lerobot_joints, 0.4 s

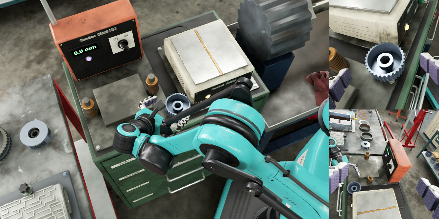R joints 45 -26 93 60 72 95, 428 -277 501, 80 36 -48, 45 -89 8, 116. L joints -5 58 151 54 95 86, 545 -73 71, -17 -80 -58, -98 20 0, 116. Torso joints 305. Camera 326 383 1007, 22 -42 -88, -92 -38 -5
{"right_j1.pos": 45.1, "right_j2.pos": -26.2, "right_j3.pos": 92.6, "right_j4.pos": 59.8, "right_j5.pos": 71.9, "right_j6.pos": 95.3, "right_grip.pos": 100, "left_j1.pos": -5.0, "left_j2.pos": 58.4, "left_j3.pos": 151.4, "left_j4.pos": 54.1, "left_j5.pos": 95.4, "left_j6.pos": 85.9, "left_grip.pos": 100, "t1.pos": 305.0}

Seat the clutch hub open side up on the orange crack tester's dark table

{"right_j1.pos": 45.1, "right_j2.pos": -26.2, "right_j3.pos": 92.6, "right_j4.pos": 59.8, "right_j5.pos": 71.9, "right_j6.pos": 95.3, "right_grip.pos": 100, "left_j1.pos": -9.5, "left_j2.pos": 64.6, "left_j3.pos": 155.9, "left_j4.pos": 54.3, "left_j5.pos": 91.8, "left_j6.pos": 88.6, "left_grip.pos": 100, "t1.pos": 305.0}
